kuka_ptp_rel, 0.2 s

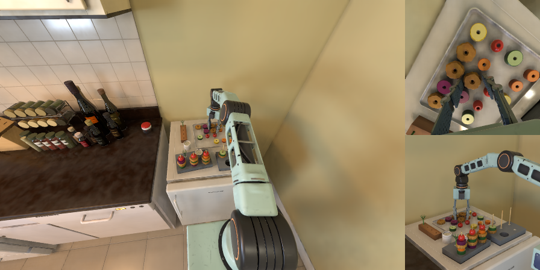R joints 7 75 11 39 -11 67 40, 719 -42 33, 0 0 -100, -64 -77 0, 55. Torso joints 431. Base. Camera 0 125 719, 69 -8 -72, -12 -99 0

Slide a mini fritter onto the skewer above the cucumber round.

PTP_REL {A1 -0.03, A2 0.44, A3 -0.04, A4 -0.27, A5 0.01, A6 -0.17, A7 -0.04}
